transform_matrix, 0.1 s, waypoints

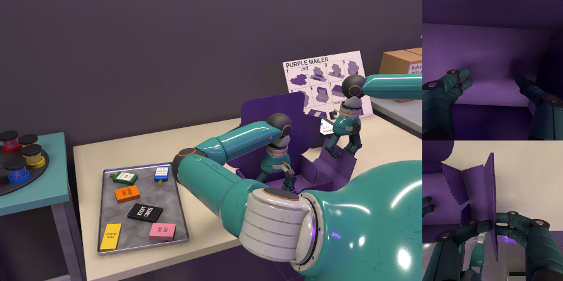R 520 -187 104, -1 2 -100, 12 -99 -2, 0, tips 0 -8 127, 12 8 130, -12 8 130. L 506 42 19, 1 -1 -100, -13 99 -1, 76, tips 0 49 145, 12 -45 146, -12 -44 146. Base. Camera -347 452 713, 85 -21 -48, -25 -97 -1
right matrix: 0.992 0.123 -0.010 0.520 0.123 -0.992 0.017 -0.187 -0.008 -0.018 -1.000 0.104; gripper: 0.000; thumb: 0.000 -0.008 0.127; index: 0.012 0.008 0.130; middle: -0.012 0.008 0.130
left matrix: -0.992 -0.126 0.008 0.506 -0.126 0.992 -0.008 0.042 -0.007 -0.009 -1.000 0.019; gripper: 0.076; thumb: 0.000 0.049 0.145; index: 0.012 -0.045 0.146; middle: -0.012 -0.044 0.146
base: 0.000 0.000 0.000

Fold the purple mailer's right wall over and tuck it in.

right matrix: 0.993 0.118 0.011 0.516 0.118 -0.981 -0.152 -0.127 -0.007 0.153 -0.988 0.123; thumb: 0.000 0.005 0.117; index: 0.012 -0.005 0.122; middle: -0.012 -0.004 0.123
left matrix: -0.992 -0.128 0.001 0.505 -0.128 0.992 0.001 0.042 -0.001 0.001 -1.000 0.007; gripper: 0.090; thumb: 0.000 0.054 0.145; index: 0.012 -0.051 0.147; middle: -0.012 -0.052 0.147
base: 0.000 0.000 0.001
